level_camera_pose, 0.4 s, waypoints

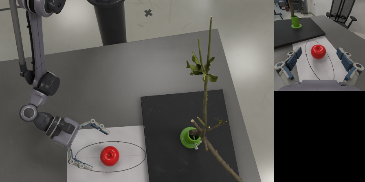R -109 910 96, 83 39 -40, -40 -8 -91, 106. Camera 998, 0 95 30, 100 0 0
R473727274583539460460492409106

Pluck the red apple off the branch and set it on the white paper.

R468715276583539460460492409106
